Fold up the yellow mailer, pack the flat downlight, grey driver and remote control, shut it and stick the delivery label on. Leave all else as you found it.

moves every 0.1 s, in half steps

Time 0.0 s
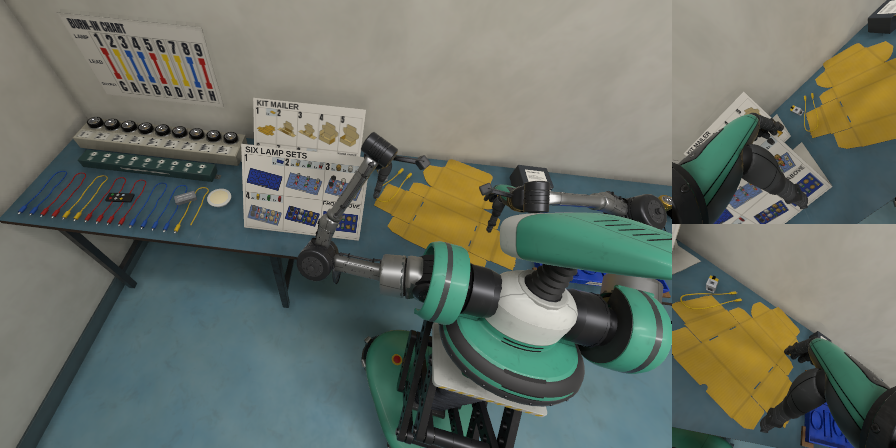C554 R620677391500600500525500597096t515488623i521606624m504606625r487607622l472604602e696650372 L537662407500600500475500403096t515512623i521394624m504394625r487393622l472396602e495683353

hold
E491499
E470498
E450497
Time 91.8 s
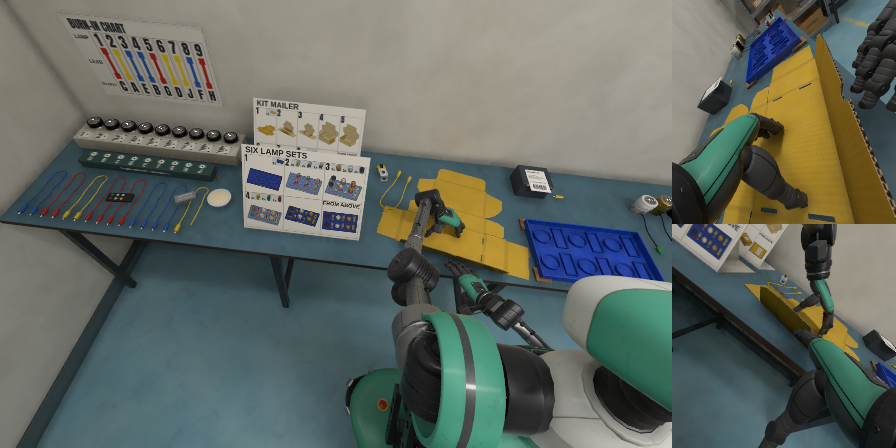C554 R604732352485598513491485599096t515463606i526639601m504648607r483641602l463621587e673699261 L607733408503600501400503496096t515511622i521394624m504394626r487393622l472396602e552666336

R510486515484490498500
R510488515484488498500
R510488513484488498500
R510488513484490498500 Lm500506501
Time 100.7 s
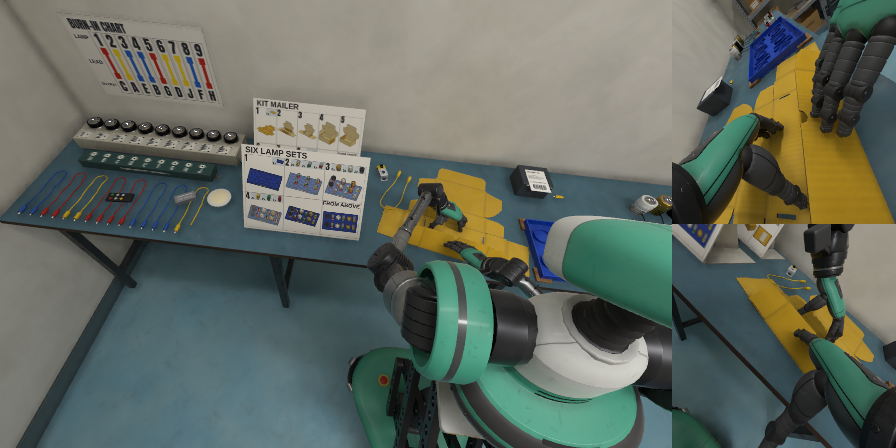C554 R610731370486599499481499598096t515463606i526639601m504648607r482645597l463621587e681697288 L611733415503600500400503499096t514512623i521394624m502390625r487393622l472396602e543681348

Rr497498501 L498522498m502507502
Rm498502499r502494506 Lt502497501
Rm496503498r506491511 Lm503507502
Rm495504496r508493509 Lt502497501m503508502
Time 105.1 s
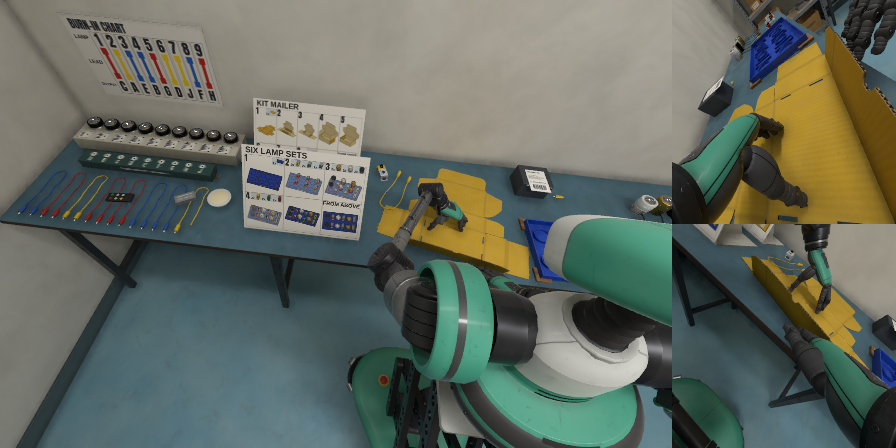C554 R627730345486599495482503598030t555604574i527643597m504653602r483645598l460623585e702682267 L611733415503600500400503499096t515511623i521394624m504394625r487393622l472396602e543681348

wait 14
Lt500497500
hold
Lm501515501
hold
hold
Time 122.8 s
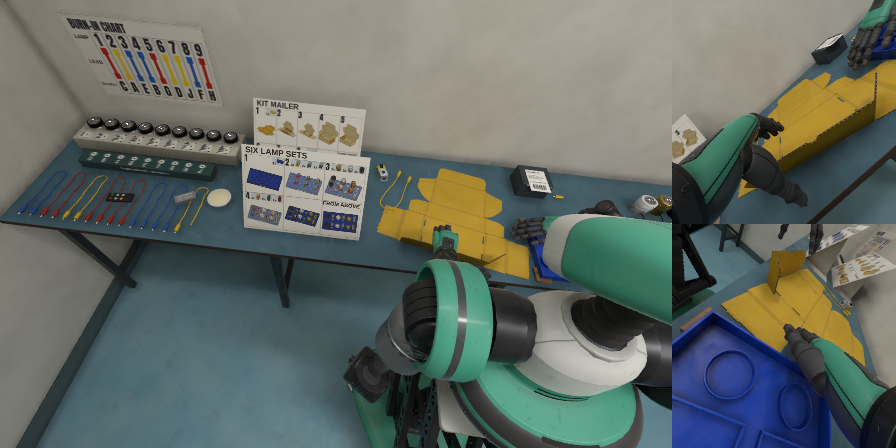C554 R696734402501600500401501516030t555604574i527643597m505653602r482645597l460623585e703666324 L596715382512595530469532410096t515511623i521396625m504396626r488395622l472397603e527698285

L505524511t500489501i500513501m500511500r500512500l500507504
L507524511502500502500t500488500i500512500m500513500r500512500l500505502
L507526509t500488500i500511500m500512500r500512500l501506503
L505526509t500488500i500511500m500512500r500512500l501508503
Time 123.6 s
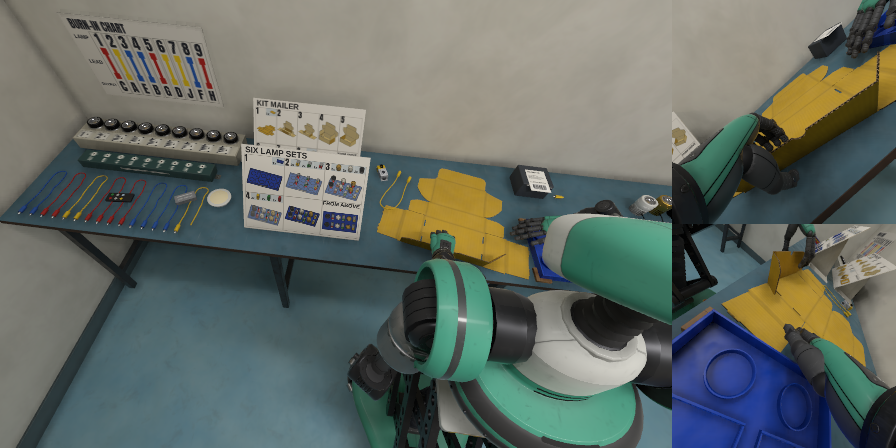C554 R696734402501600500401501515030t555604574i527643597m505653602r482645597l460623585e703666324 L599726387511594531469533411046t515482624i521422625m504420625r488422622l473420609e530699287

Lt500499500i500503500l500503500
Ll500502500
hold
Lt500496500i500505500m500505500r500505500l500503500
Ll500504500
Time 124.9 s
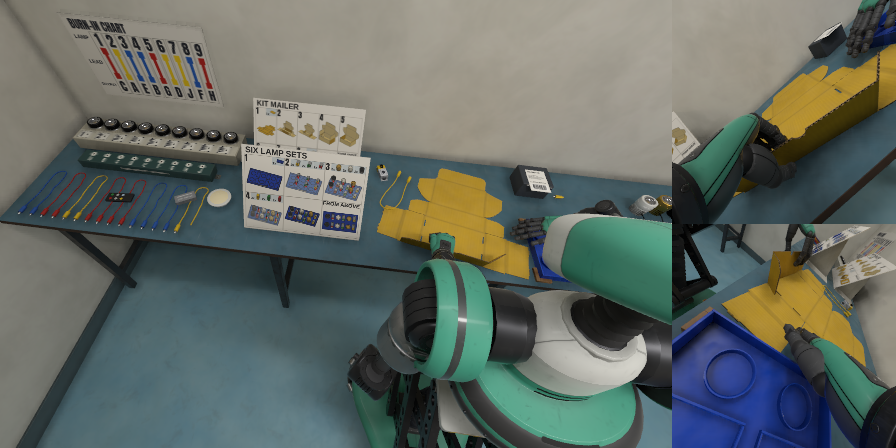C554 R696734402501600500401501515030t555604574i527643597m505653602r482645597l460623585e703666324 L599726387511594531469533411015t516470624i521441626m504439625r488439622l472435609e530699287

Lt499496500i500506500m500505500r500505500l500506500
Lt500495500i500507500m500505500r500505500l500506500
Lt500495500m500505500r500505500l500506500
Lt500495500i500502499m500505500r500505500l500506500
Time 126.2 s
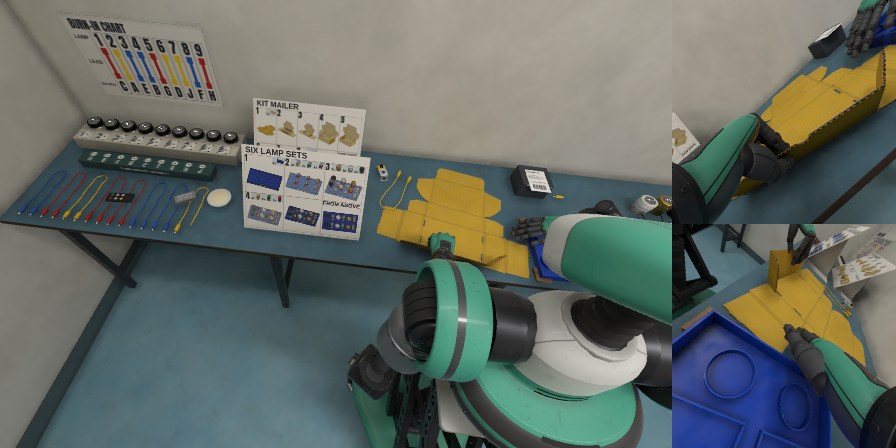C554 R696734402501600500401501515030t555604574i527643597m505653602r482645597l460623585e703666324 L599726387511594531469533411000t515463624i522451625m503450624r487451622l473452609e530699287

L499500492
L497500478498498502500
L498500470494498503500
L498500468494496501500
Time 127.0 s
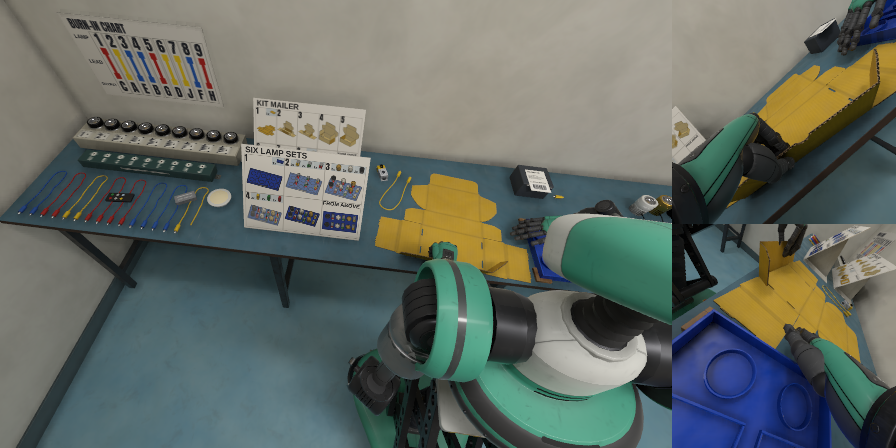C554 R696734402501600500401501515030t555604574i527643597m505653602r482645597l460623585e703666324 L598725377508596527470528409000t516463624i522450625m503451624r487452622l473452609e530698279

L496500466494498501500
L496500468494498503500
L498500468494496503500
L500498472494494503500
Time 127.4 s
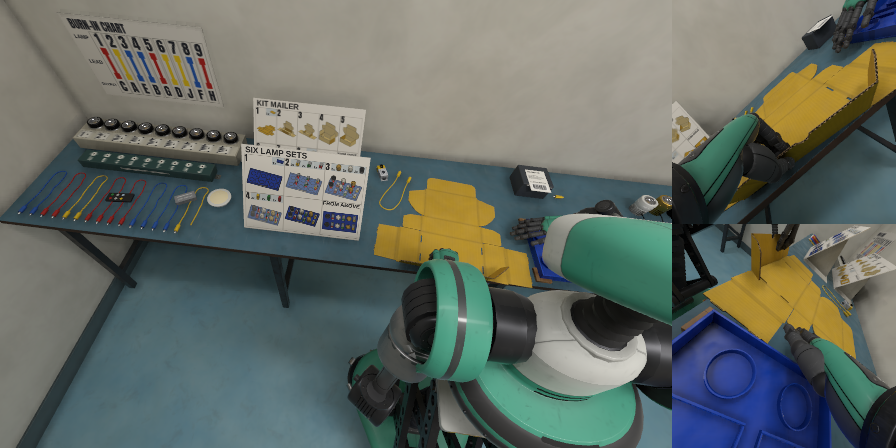C554 R696734402501600500401501515030t555604574i527643597m505653602r482645597l460623585e703666324 L597725369506597523472524407000t516463624i522450625m503451624r487453622l473452609e530696273

L502498471494492501500e506494483
L503498473494492501500
L503500473496490500500t503466482m501504498r501505497e501496490
L503500473496490500500e499496492
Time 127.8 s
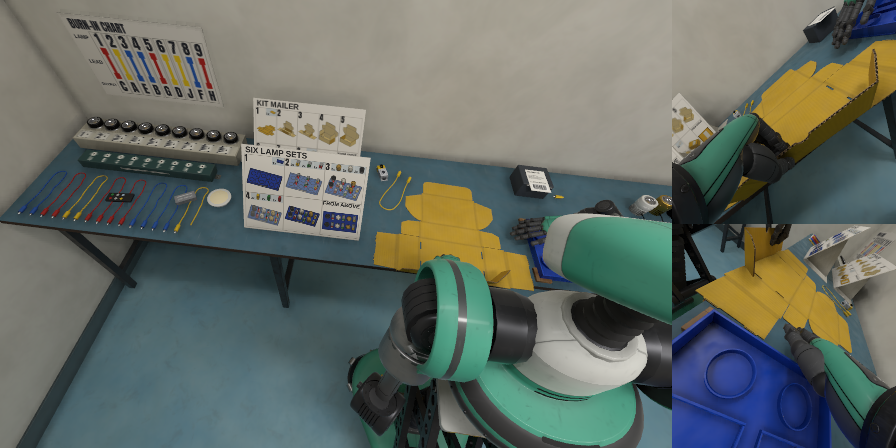C554 R696734402501600500401501515030t555604574i527643597m505653602r482645597l460623585e703666324 L598725364504598520478521405000t516463624i522450625m504451624r487453622l473452609e530695270

L502500471496490500500e499496492
L502498471496490502500e501496492
L501500480496492502500
L499500490
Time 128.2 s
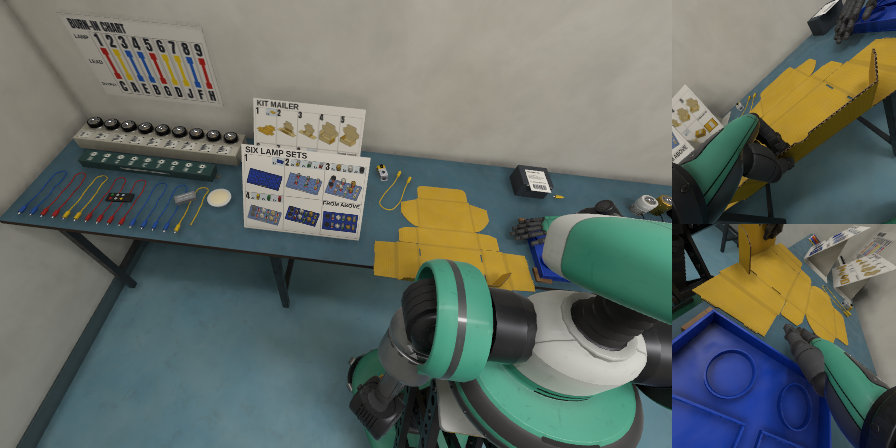C554 R696734402501600500401501515030t555604574i527643597m505653602r482645597l460623585e703666324 L598725358502598518484518403000t516463624i522450625m504451624r487453622l473452609e530694268

L500500498498498500500
hold
L500500500
hold
L500502500
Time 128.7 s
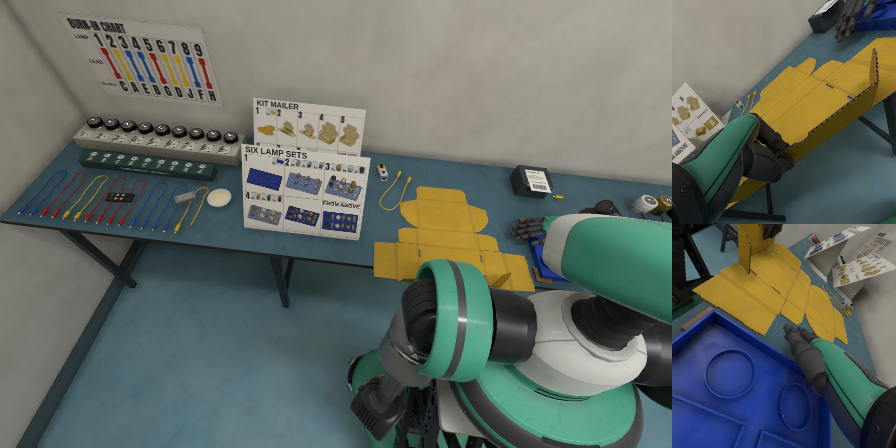C554 R696734402501600500401501515030t555604574i527643597m505653602r482645597l460623585e703666324 L598725358502598518485518403000t516463624i522450625m504451624r487453622l473452609e531694268

L498506500t502466483r502506497
L498508500
L498510500
L498512500
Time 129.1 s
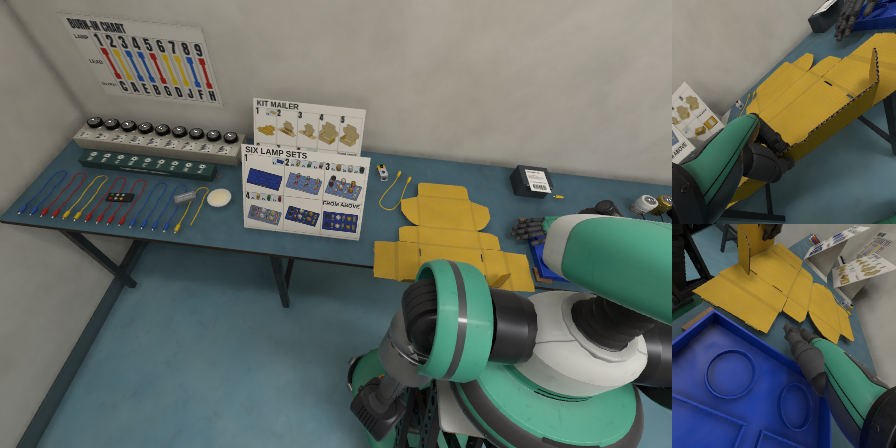C554 R696734402501600500401501515030t555604574i527643597m505653602r482645597l460623585e703666324 L598726358502598518485518403000t516463624i522450625m504451624r488453622l473452609e530694267

L500512502
L500512502
L500510500
L500510500
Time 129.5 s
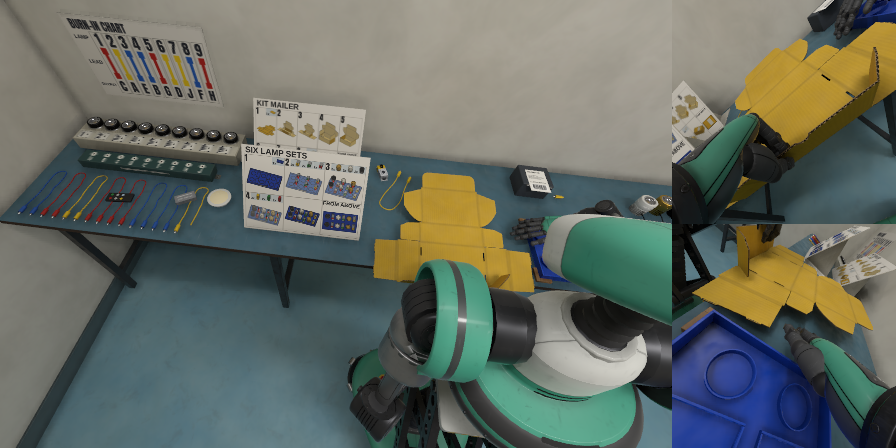C554 R696734402501600500401501515030t555604574i527643597m505653602r482645597l460623585e703666324 L598728358502598518485518403000t516463624i522450625m504451624r488453622l473452609e530694267

hold
hold
hold
Lm500503498r501505497
R494504503500498502500
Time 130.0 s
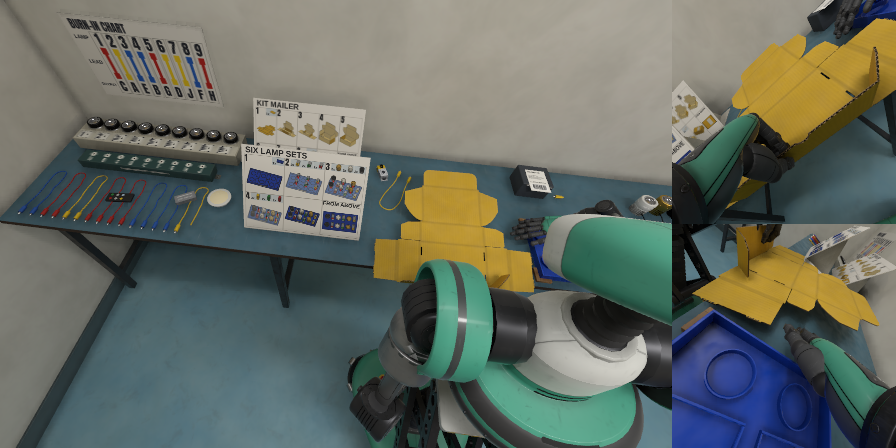C554 R696734402501600500401501515030t555604574i527643597m505653602r482645597l460623585e703666324 L598728358502598518485518403000t516463624i522450625m504450624r488453621l473452609e530694267

R483514506500494504500
R473520509501492506500
R471522512501490508500
R471520510501490508500
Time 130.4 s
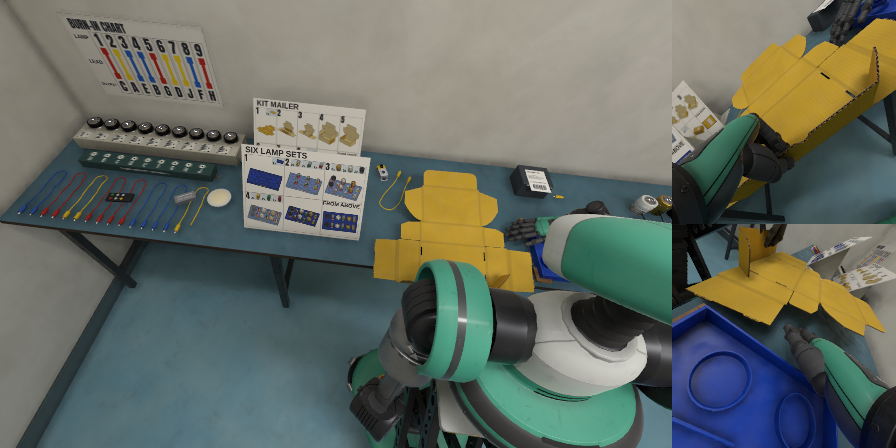C554 R691738404495600500400495509030t555604574i527643597m505653602r482645597l460623585e698666329 L598728358502598518485518403000t516463624i522450625m504450624r488452621l473452609e530694267

R469518510501490506500
R467514508
R463506507500498502500
R462502505
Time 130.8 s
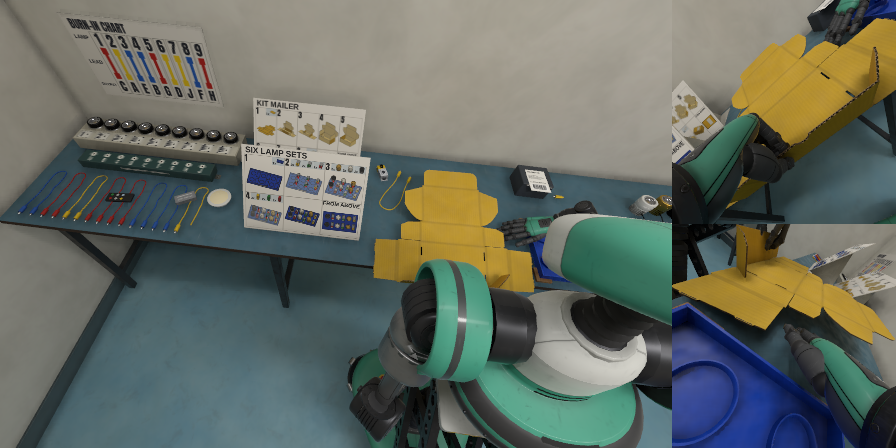C554 R683740406493600500400493505030t555604574i527643597m505653602r482645597l460623585e693667332 L598728358502598518485518403000t516463624i522450625m504450624r488452621l473452609e530694267

R462500505
R462500505 Lt501465482m501503499r500505497
R462500505
R462500505
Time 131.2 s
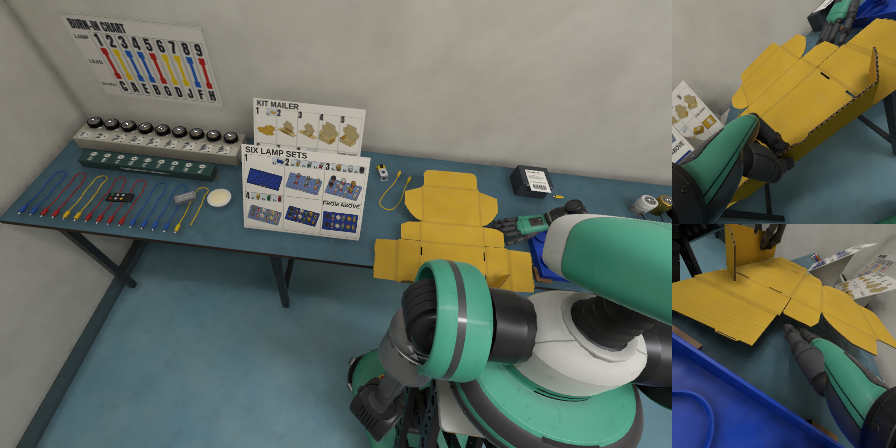C554 R675740407493600500400493505030t555604574i527643597m505653602r482645597l460623585e692669331 L598728358502598518485518403000t515462624i522450625m504450624r487452621l473452609e530694267

R462500503
R462500503e500504496
R462498503i500501499
R462498505
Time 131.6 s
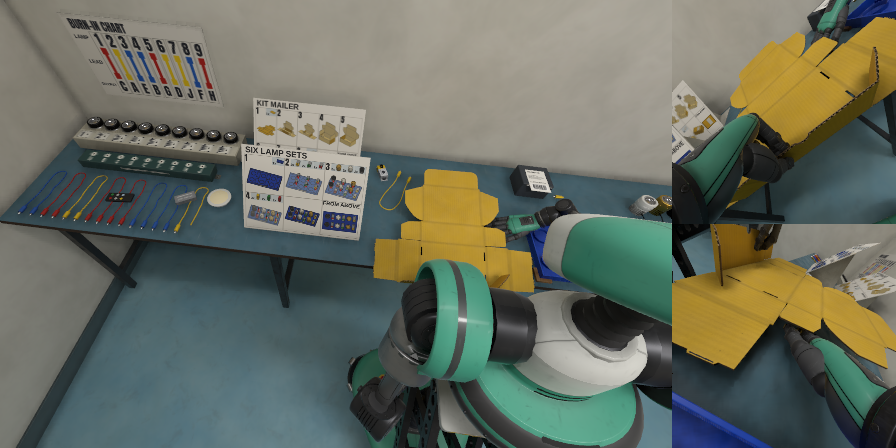C554 R667740407493600500400493505030t555604574i527644596m505653602r482645597l460623585e692671330 L598728358502598518485518403000t515463624i522450625m505450624r487452621l473452609e530694267

R460500505i500501499
R460500503i500499500
R460500503i500499500
R470500504
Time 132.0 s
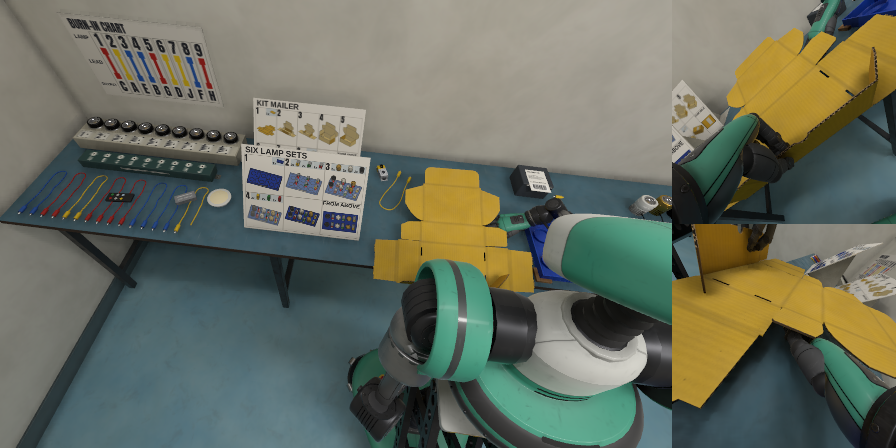C554 R659740408493600500400493505030t555604574i527643597m505653602r482645597l460623585e689672331 L598729358502598517485518403000t515462624i522450626m505450624r487452621l473452609e530694267

R484500502
hold
Ri500500501
hold
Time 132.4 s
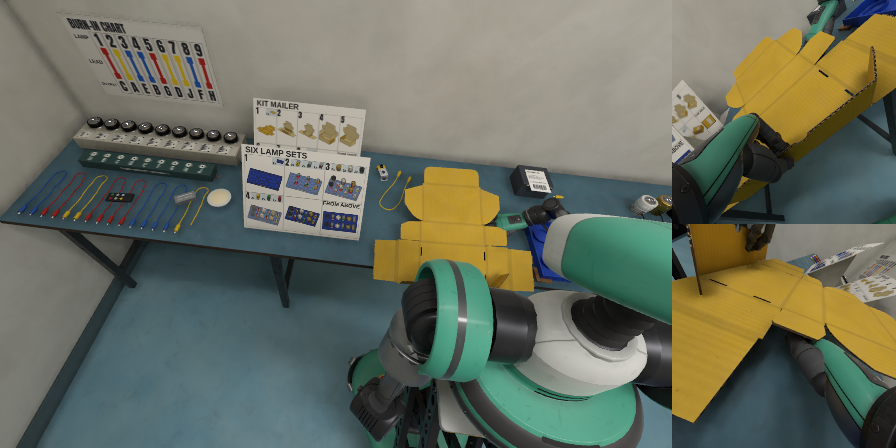C554 R658740409493600500400493505030t555604574i527644596m505653602r482645597l460623585e689673331 L598729358502598518485518403000t515463624i522450626m505450624r487453621l473452609e530694267

hold
hold
R502498498
R502496498 Lm500502499r502505497
hold
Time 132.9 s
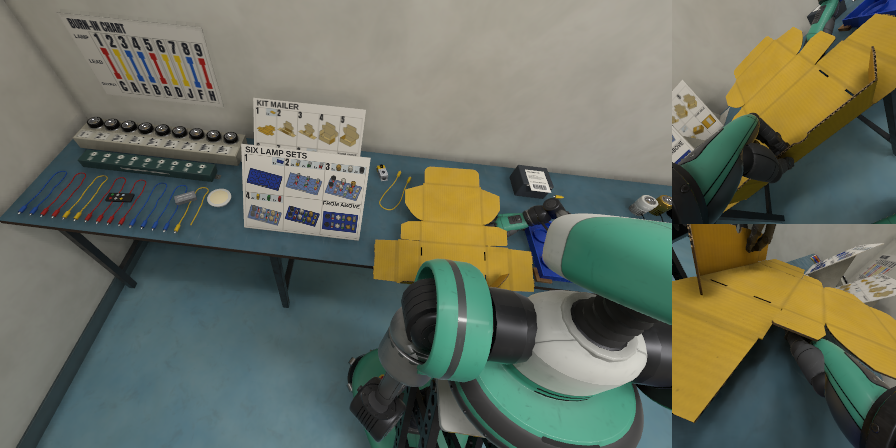C554 R658740408493600500400493505030t555604574i527643597m505653602r482645597l460623585e689673331 L598729358502598518485518403000t515462624i522450626m505450624r487453621l473452609e530694267

hold
hold
L500496500r501504498
L500494500
L500492500
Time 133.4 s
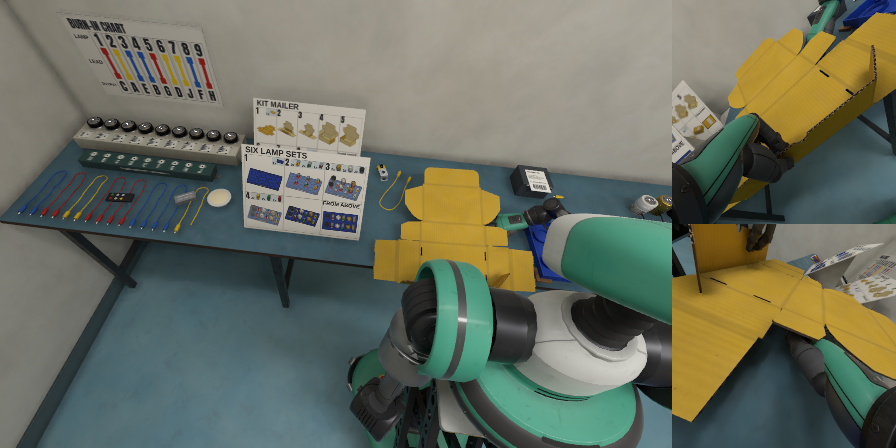C554 R658740408493600500400493505030t555604574i527643597m505653602r482645597l460623585e689673331 L598728358502598518485518403000t515462624i522450626m504450624r488452621l473452609e530694267

L500492500
hold
hold
hold
Lt500481493i498511496m500501500r500502499
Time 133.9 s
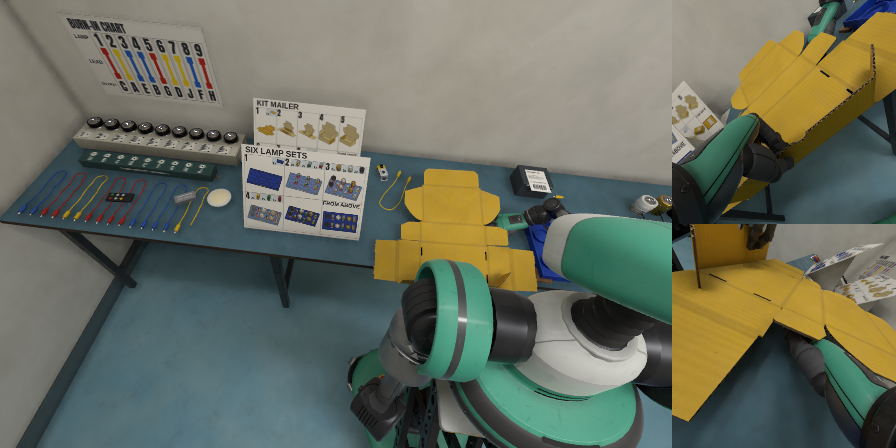C554 R658740408493600500400493505030t555604574i527643597m505653602r482645597l460623585e689673331 L598727358502598517485518403000t515462624i522450626m504450624r488452621l473452609e530694267

Lt500499500i500499500m500501500r500501500
Lt500501500m500499500r500499500l500499500
Lt500501500i501498501m500498500r500498500l500498500
Lt500500499i500497501m500497500r500497500l500497500
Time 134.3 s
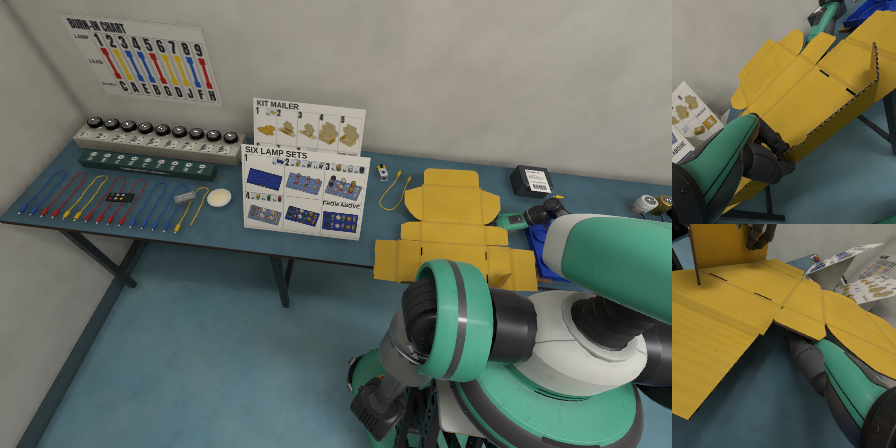C554 R658740408493600500400493505030t555604574i527643597m505653602r482645597l460623585e689673331 L598727358502598517485517403003t515467625i522450626m504448625r488451621l473451609e531694267

Lt500500499i500494501m500496500r500496500l500496500
Lt500505499i500486501m500491500r500489500l499490500
Lt500512499i500483499m500486500r500484501l499482501
Lt500517499m500485500r500482501l499483501
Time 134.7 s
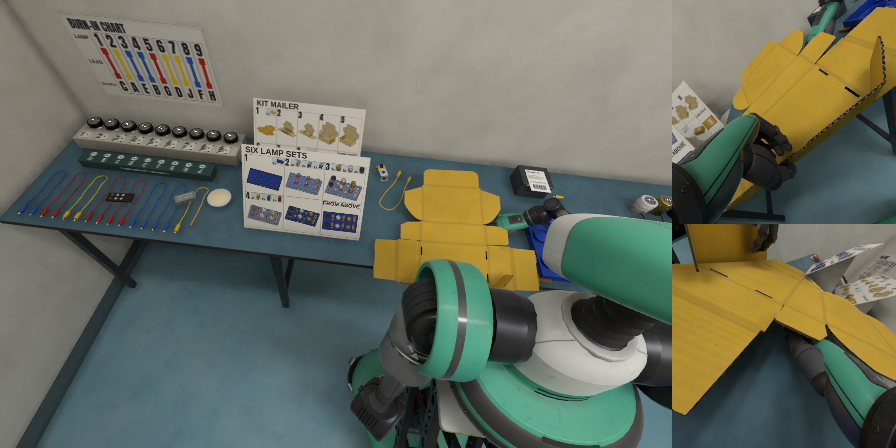C554 R658740408493600500400493505030t555604574i527643597m505653602r482645597l460623585e689673331 L598727358502598517485517403024t515475624i521436626m504436625r488437622l472436610e531694267

Lt500512500i500489499m500488501r500487500
Lt500503501l501492500
Rr500499501
Ri500501499r500500501 Lt500496500
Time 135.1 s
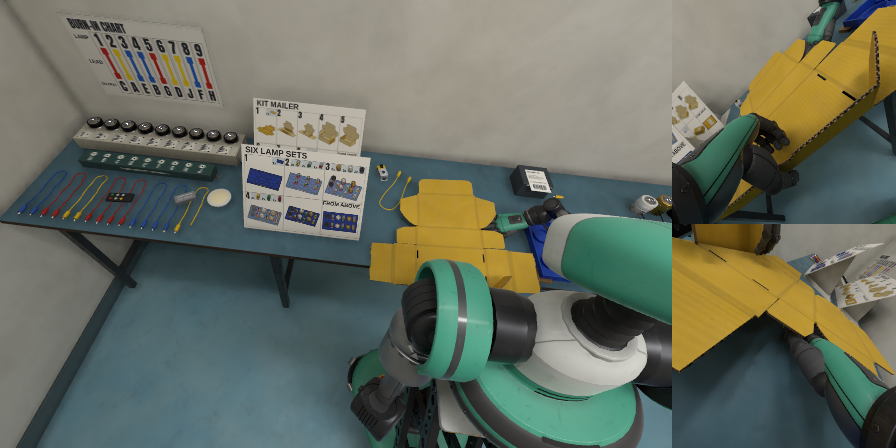C554 R658740408493600500400493505030t555604574i527644597m505653602r482644597l460623585e689673331 L598727358502598517485518403040t515482625i521428625m504427625r488427621l472425610e531694267

Ri500501498
hold
Ri500501498 Lt500498500
Ri500499500r500500499
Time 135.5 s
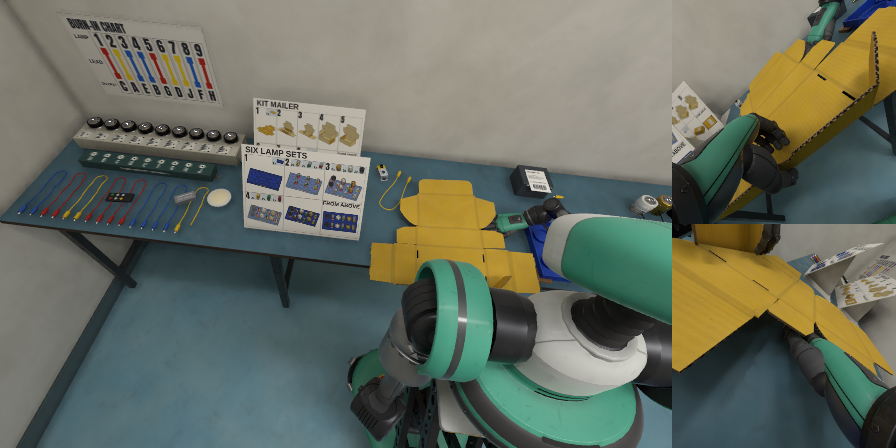C554 R658740408493600500400493505031t555604574i527644595m505653602r482645598l460623585e689673331 L598727358502598517485518403037t515480624i521428625m504427625r488427621l473425610e531694267

Ri500499501
Rr500500499 Lt500501500
Ri500499501
Ri500499502
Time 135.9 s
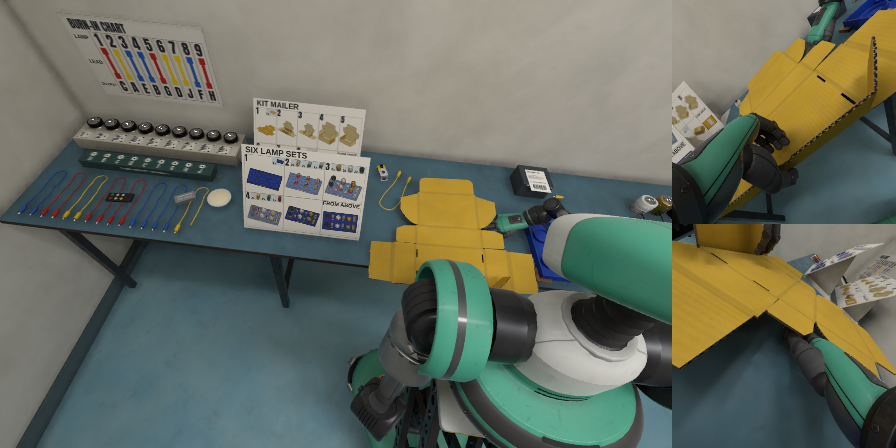C554 R658740408493600500400493505030t555604574i526643597m505653602r482645597l460623585e689673331 L598727358502598517485517403037t515480624i521428625m504427625r488427621l473425610e531694267

Ri500499502 L500492502496500500500
L500474502488500501500e511512523
Ri500501499r500499502 L500460502478500503500e514520545
R500500500 L498456502474500503500e516524561
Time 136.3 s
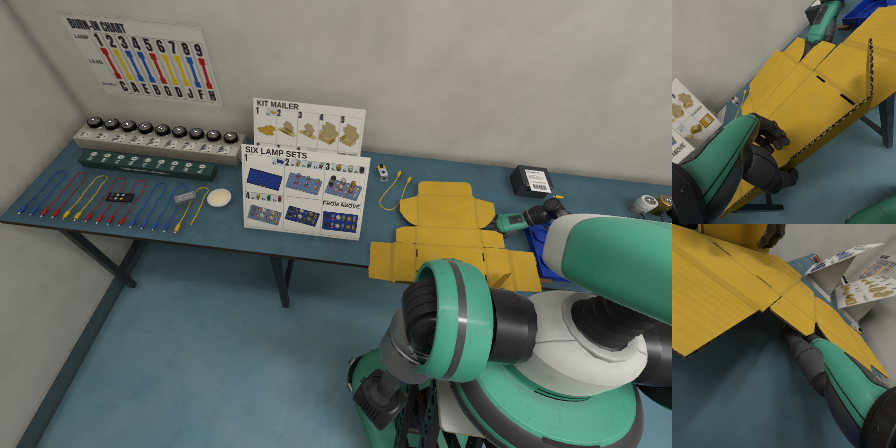C554 R658740408493600500400493505030t555604574i526643598m505653602r482645598l460623585e689673331 L598723358501600509485509402038t515480624i521428625m504427625r488427621l473425610e532696272

Rr500500501 L499456504474502503500e517524568
Rr500501499 L499460508478508503500e511520573
Rl500501499 L500460512480514502500e506516578
Rr500501499l500500499 L496462515484518504500e498510581
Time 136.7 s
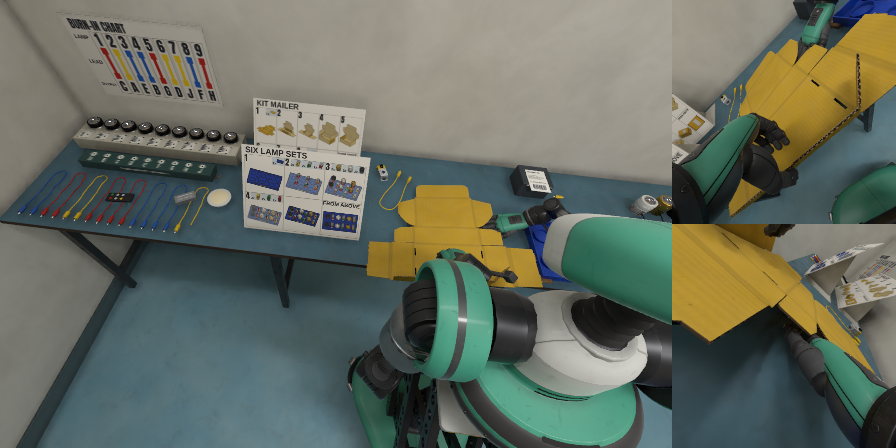C554 R658740408493600500400493505030t555604574i526643597m505653602r482645598l460624585e689673331 L597713359498600492478492403038t515480624i521428625m504427625r488427621l473425610e535700287

Rr500500499 L494464517486522504500e492504582
Rl500499500 L494466519486522504500e495500575
L496472517488518503500
L499484508494510501500t500499500
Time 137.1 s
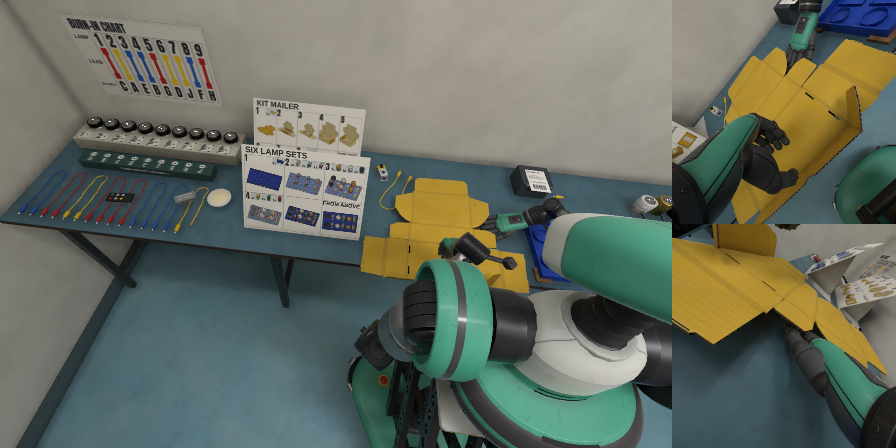C554 R658740408493600500400493505030t555604574i526643597m505653602r482645597l460622585e689673331 L596707362494599484465483408038t515480624i521428625m504427625r488427621l473425610e534700302

hold
Rt502500500 L500498498t500499500
Rt501500500 L498500498500500500500t500499500
Rr500499502
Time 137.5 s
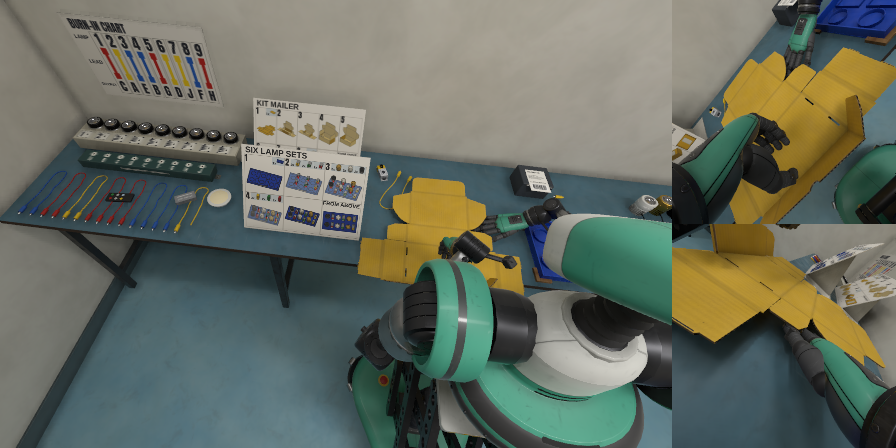C554 R658740408493600500400493505030t556604574i526644597m505653602r482645597l460622585e689673331 L596707362494599484465483408037t515479624i521428625m504427625r488427621l473425610e535700302

Rt499500500r500500501 L500500504502506502500t500504500i500495500m500495500r500495500l500495500
L500500512504518501500t500510500i500489500m500490500r500490500l500492500
Rr500500499 L496500519506528501500t500515500i500485500m500485500r500485500l501488500
L495500521508532503500t500517500i500484500m500484500r500484500l501488498
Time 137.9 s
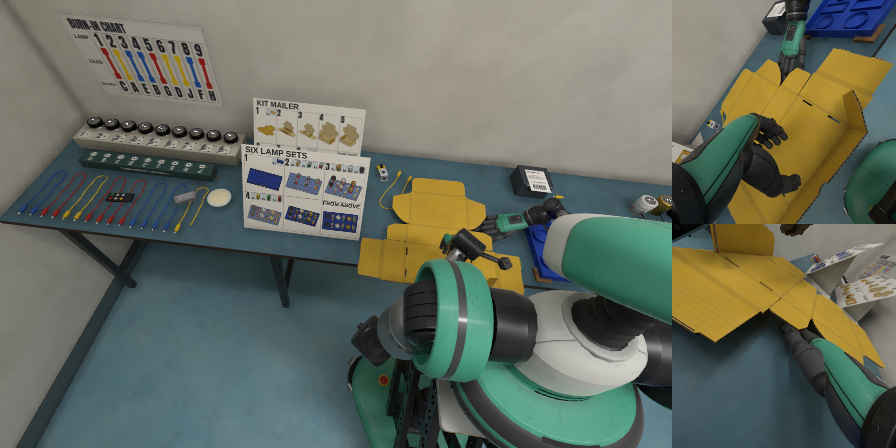C554 R658740408493600500400493505030t556604574i526644597m505653602r482644598l460622585e689673331 L596707365491599488452486414062t515491624i521414626m504414626r488414622l473413610e532700304

L495498523508532503500t500518500i500484500m500483500r500483500l500488496
L495498523508532503500t500517499i500484499m500483500r500483500l500490496
Rr500501500 L495498523508534501500t500512498i500489498m500488499l498485493
L495500523508534501500i500494499r500494500
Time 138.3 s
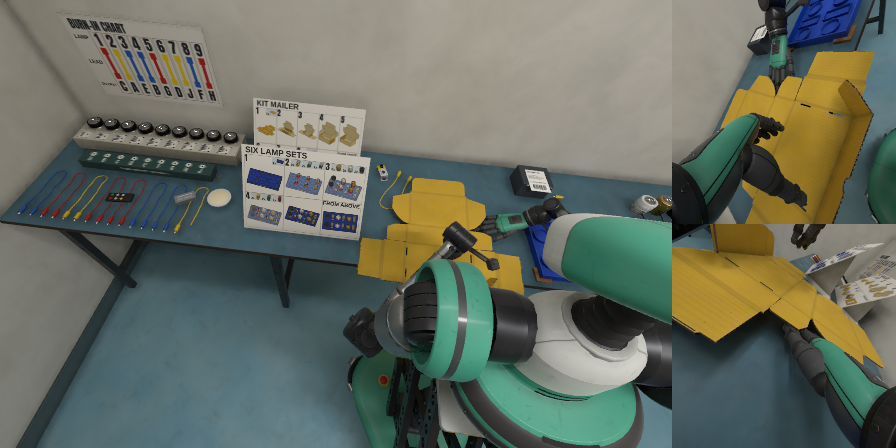C554 R658740408493600500400493505030t556604574i526644597m505653602r482645597l460622585e689673331 L595707370487599497432489427096t515511623i521396625m504395625r488395622l473399604e527698309

Rl500501499 L497500521508532501500
Rl500500501 L495500521508532503500m500499500
Rl500500501 L494504519508532501500l500498499
Rl500500501 L496510513508532499500
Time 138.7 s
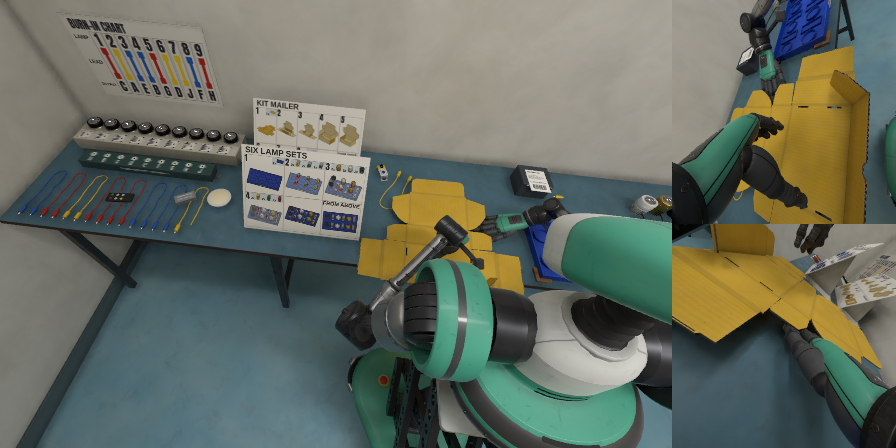C554 R658740408493600500400493505030t556604574i526644597m505653602r482645597l460623585e689673331 L594707374486599505419492443096t515512623i522394624m504394625r488393622l472397603e522696313

L495518507510532497500
L493520505509532495500
L493520505509532495500
L494520503509532495500
